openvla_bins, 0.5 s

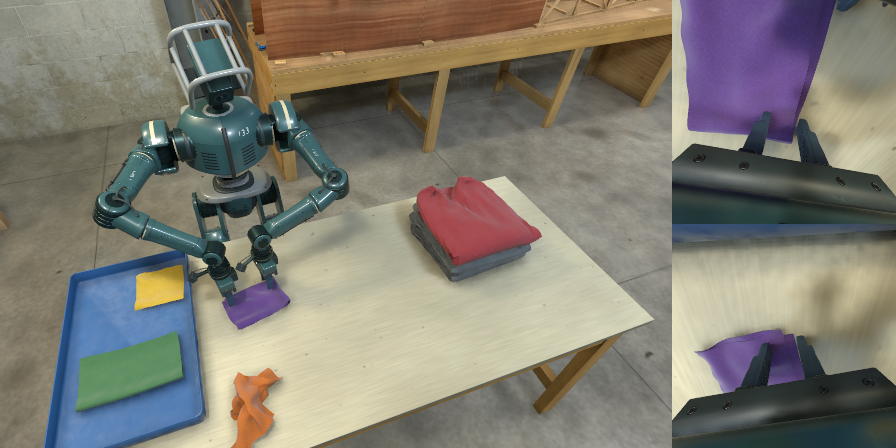R -357 247 1352, 4 76 65, -51 -54 67, 36. L -239 199 1403, 1 76 65, -52 -55 65, 37. Base. Camera 1938, 0 -71 -70

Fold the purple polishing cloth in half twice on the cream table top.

131 130 126 125 129 126 62 130 129 126 126 130 127 62 128 128 128
